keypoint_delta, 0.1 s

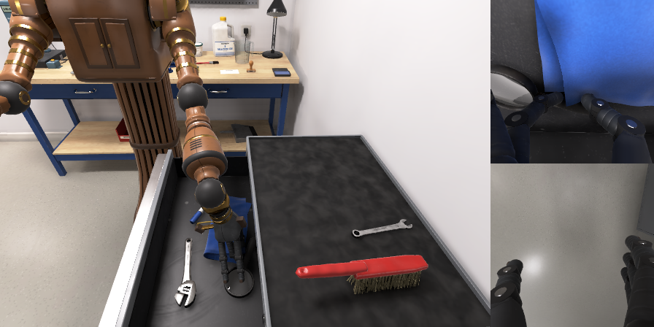R -686 463 394, 0 100 0, 100 0 6, 126, tips 0 -75 145, 23 74 147, 0 74 147, -23 74 147. L 0 685 430, 34 94 -8, 14 3 99, 23, tips 0 21 145, 23 -101 130, 0 -20 147, -23 -101 130. Camera 708, 1 63 77, 100 -2 0

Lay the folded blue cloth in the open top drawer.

R500500500 L501500503497501492499501506t500497500i500498499m500503500r500499499
